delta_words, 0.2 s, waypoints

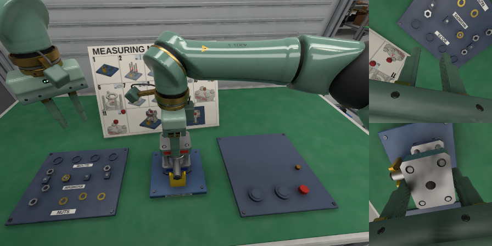R -25 324 293, 0 100 0, -9 0 100, 60. L -255 251 296, 0 100 0, -82 1 -58, 30. Base. Camera 434, 0 67 75, 100 0 0

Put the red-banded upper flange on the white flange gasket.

R right 1 down 7 near 1 tipaway 0 close 10 L right 1 near 1 ccw 1 B500500500
